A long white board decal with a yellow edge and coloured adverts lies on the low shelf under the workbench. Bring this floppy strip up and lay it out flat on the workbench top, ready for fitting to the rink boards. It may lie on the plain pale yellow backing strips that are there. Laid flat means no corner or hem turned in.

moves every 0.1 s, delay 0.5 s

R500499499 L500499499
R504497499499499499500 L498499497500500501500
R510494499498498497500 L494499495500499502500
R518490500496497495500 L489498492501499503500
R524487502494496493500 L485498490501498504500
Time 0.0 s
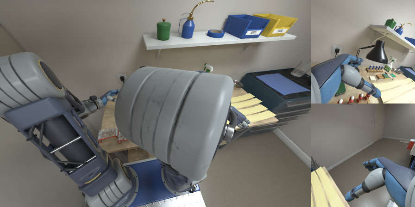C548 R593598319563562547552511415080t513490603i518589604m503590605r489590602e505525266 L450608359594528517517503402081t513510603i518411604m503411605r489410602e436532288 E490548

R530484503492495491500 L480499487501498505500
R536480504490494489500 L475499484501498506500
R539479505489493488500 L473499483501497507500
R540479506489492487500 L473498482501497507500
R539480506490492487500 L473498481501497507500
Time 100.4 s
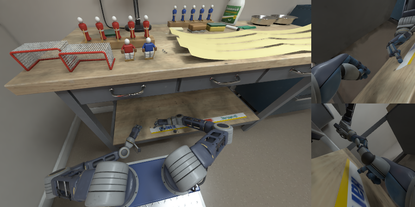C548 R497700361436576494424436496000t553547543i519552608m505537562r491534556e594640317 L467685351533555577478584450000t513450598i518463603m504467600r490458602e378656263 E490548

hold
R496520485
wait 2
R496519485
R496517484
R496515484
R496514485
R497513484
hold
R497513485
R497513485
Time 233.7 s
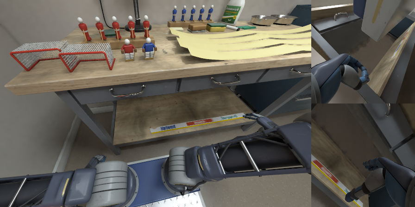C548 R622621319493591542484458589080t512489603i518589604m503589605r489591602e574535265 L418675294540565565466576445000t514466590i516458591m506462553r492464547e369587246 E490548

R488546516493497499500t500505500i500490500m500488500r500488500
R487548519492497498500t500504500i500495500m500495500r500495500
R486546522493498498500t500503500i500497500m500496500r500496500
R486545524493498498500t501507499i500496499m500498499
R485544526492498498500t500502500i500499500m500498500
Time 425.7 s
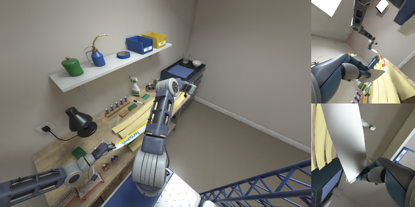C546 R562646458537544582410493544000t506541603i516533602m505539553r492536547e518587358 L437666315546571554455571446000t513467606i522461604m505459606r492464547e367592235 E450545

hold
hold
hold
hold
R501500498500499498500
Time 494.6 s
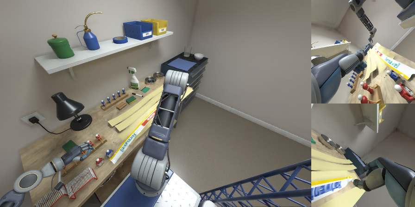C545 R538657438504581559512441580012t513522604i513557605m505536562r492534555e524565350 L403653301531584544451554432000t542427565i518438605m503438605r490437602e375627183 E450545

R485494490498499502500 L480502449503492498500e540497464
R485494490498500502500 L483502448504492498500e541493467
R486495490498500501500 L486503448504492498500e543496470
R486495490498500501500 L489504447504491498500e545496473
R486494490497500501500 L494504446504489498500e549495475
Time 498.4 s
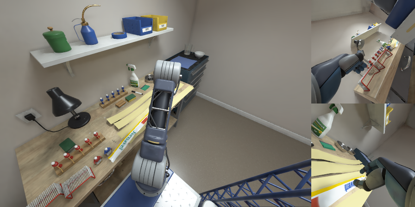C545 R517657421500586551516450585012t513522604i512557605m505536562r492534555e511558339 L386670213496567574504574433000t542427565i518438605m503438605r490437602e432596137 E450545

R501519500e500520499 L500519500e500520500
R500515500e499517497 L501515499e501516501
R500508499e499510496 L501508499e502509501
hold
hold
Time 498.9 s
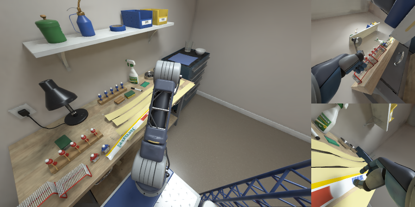C546 R513656423499586551515450585012t513522604i512557605m505536562r492534555e509557341 L386670214495567574505574433000t542427565i518438605m503438605r490437602e432596138 E450545

hold
hold
Rt500497500i501500500m500498500r500498500
Rt500483501i504505500m500498504r500499505
Rt500478500i504505500m499503508r500502508
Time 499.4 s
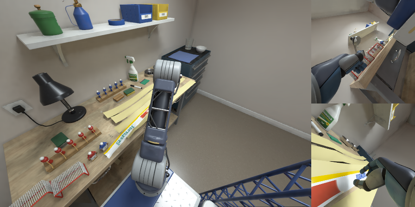C545 R520648427500586551516449585012t513522604i513557605m505536562r492534555e514550344 L391662218496567574504574433000t542427565i518438605m503438605r490437602e437588143 E450545

Rt500482500i504504500m499503509r499502508
Rm499504509r499503508
Rm500505508r499503508
Rm500506508r499504508
Rm500507508r500505508
Rm500507508r500506508
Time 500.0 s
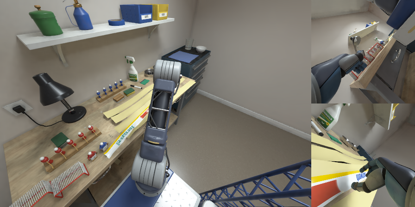C545 R520649427500586551516450585030t513506605i516561605m505536568r492533561e514550344 L390662218496567574504574433000t542427565i518438605m503438605r490437602e437588143 E450545

Rm500506507r500506508
Rm500505506r499507507
Rm500503505r500506506
Rm500502504r500504505
Rt500508500m500502504r500503504
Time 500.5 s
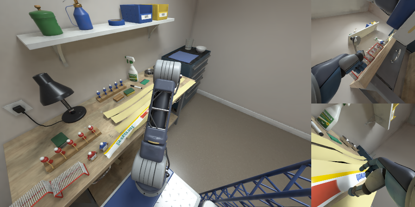C545 R520649427500586551516450585040t512500604i518562605m504544581r491539573e514550344 L390662218496567574504574433000t542427565i518438605m503438605r490437602e437588143 E450545

Rt500521500m500502504r500502504
Rt499525501m499502504r500502504
Rt502531495m499502504r500502504
Rt505534487m500502504r500502504
Rt506533484m500502504r500502504
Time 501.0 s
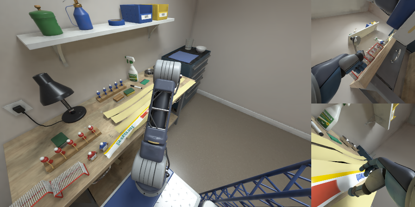C545 R520649427500586551516450585043t512500604i518562605m504551590r490547584e514550344 L390662218496567574504574433000t542427565i518438605m503438605r490437602e437588143 E450545

Rt506528479m500503504r500502504
Rt505521481m500503504r500502504
Rt504516483m500503504r500503503
R501499500t503510489m500504503r500503503
Rt502508492m500504503r500503503
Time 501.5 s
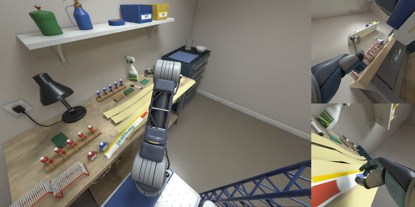C545 R520649427500586551516450585004t515541598i518562605m504554597r490551590e514550344 L390662218496567574504574433000t542427565i518438605m503438605r490437602e437588143 E450545

Rt502506494m500504503r500503503
Rt501506495r500503503
R500500499499500501500r500503503
R496501497498501501500r500504503
R492502494497502501500r499504503
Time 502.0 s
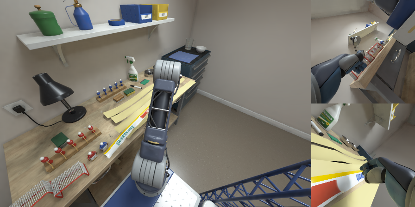C545 R520649427500586551516450585000t520564582i518566605m504559603r490555596e514550344 L390662218496567574504574433000t542427565i518438605m503438605r490437602e437588143 E450545

R486505491495503501500t501505493
R483506489494504502500t503505491
R484505490495503502500t503505491
R489504492496502501500
R495502496t502504493
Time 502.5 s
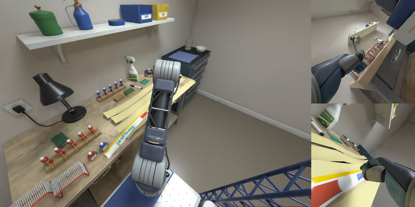C545 R518649426499587549518452586000t522565583i518568606m504563605r490561601e513549344 L390662218496567574504574433000t542427565i518438605m503438605r490437602e437588143 E450545

R499500498499501500500t502503494
hold
Rt502502496
R500501500t502502497
R494508500t502502497
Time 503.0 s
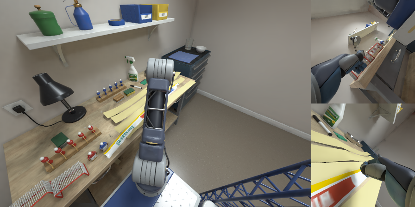C545 R511652422499591542523460589000t528566578i518566606m504563605r489563602e507548343 L390662218496567574504574433000t542427565i518438605m503438605r490437602e437588143 E450545

R490514501t503502498
R493516502t503501498
R500514502t504501498
R505510505t504501497
R508506507
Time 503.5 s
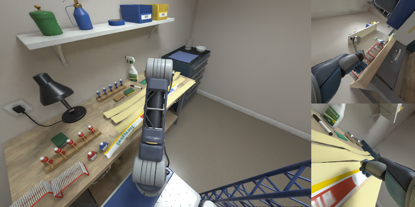C545 R510654422500591541523460589000t532569573i518562605m504563605r489563602e506549344 L390662218496567574504574433000t542427565i518438605m503438605r490437602e437588143 E450545

R510503510t503501497
R512501513t503501497
R514500516501501500500t503501497
R516500518t503501498
R518499520501501500500t503501498
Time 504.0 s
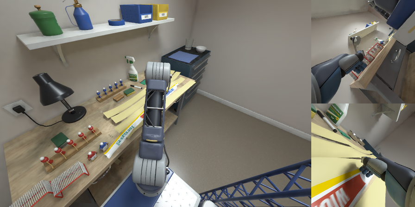C545 R509660424500591541523460589000t538571570i518562605m504563605r489563602e506554349 L391662218496567574504574433000t542427565i518438605m503438605r490437602e437588143 E450545

R520499521501501500500
R519500521501501500500t501500499
R519500521
R519499521501501500500
R519499522
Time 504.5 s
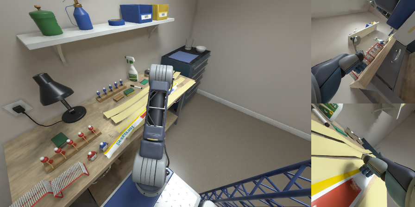C545 R517661433500591542524459588000t542572566i518562605m504562605r489563602e510558352 L391662218496567574504574433000t542427565i518438605m503438605r490437602e437588143 E450545

R519499521501501500500
R519499521501501499500
R519500521501501499500
R520499522501501500500
R519499521501501500500
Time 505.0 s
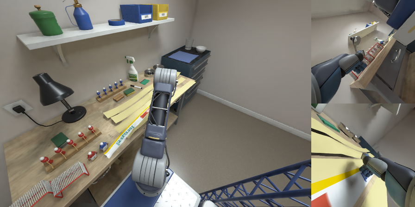C545 R527661445501590543526458587000t543572565i518562605m504562605r489563602e515564355 L390662218496567574504574433000t542427565i518438605m503438605r490437602e437588143 E450545

R517499519501501500500
R516499518501501500500
R515500516501501500500
R513500514501501500500
R512499512
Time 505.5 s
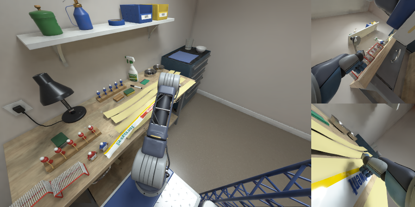C545 R537661457503590544527457586000t543572565i518562605m504562605r489563602e520572358 L391662218496567574504574433000t542427565i518438605m503438605r490437602e437588143 E450545

R509499509
R507498506
R503495502t499500500
R500489498
R498480492500499500500
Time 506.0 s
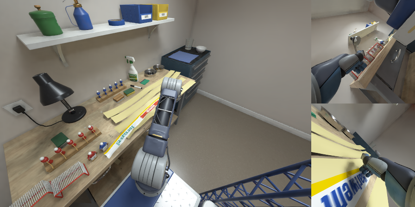C545 R545661465503589545528456585000t543572565i518562605m504562605r489563602e524580361 L390662218496567574504574433000t542427565i518438605m503438605r490437602e437588143 E450545

R497474486500497500500
R499473481500495500500
R500477479500495500500
R501485486
hold
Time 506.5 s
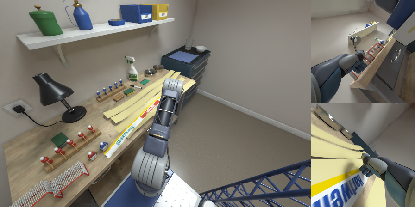C545 R546657466503589545528456585000t542572565i518562605m504562605r489563602e525577359 L390662218496567574504574433000t542427565i518438605m503438605r490437602e437588143 E450545

R500499499
hold
R502499500
R506495503500499500500
R511490507499499500500
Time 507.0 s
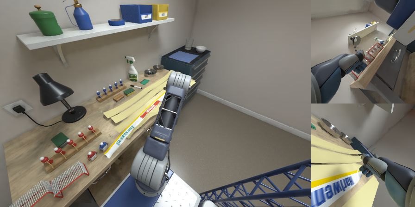C545 R545647458501589546523455587000t542572565i518562605m504562605r489563602e529567352 L390662218496567574504574433000t542427565i518438605m503438605r490437602e437588143 E450545

R517485512498498501500
R520482515497498501500
R521482512497499501500
R514487508498499501500
R508493504
R503497501500499500500
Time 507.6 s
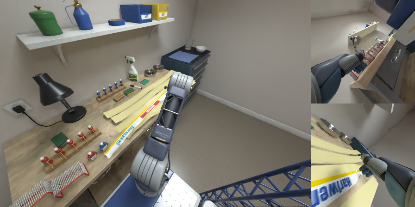C545 R548645461500589545522456587000t542572565i518562605m504562605r489563602e534569351 L390662218496567574504574433000t542427565i518438605m503438605r490437602e437588143 E450545

hold
Rt500500501
hold
hold
hold
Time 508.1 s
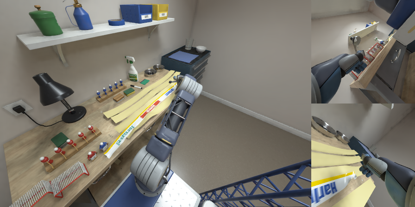C545 R556639465498591541520460589000t542573565i518562605m504562605r489563602e542574349 L390662218496567574504574433000t542427565i518438605m503438605r490437602e437588143 E450545

hold
R500499500
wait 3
R488515502502502500500
R476530504504504499500
R474536505505506499500
R481533504505507499500
R488531503504505498500
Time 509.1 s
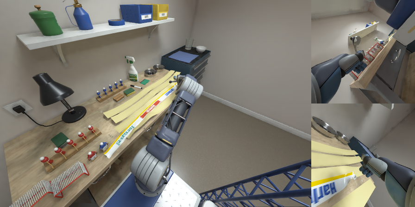C545 R556638466498591541520460589000t542572566i518562605m504562605r489563602e542574349 L390662218496567574504574433000t542427565i518438605m503438605r490437602e437588143 E450545

R494526503504503498500
R501518504503502499500
R504511505
R507505507
R509502509
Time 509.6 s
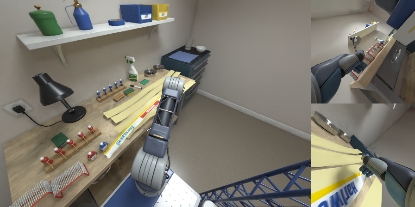C545 R545657468504587549527452584000t542573566i518562605m504562605r489563602e523579361 L390662218496567574504574433000t542427565i518438605m503438605r490437602e437588143 E450545

R511500510
R511500510
R510499511
R510499511
R511499511
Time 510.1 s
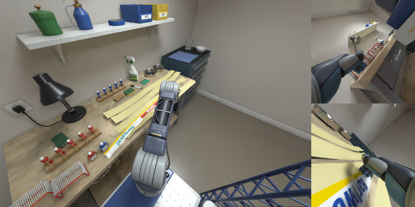C545 R547661472505586550528450582000t542573566i518562605m504562605r489563602e522587363 L390662218496567574504574433000t542427565i518438605m503438605r490437602e437588143 E450545

R511499510
R509500510
R509499510
R509499510
R509499508
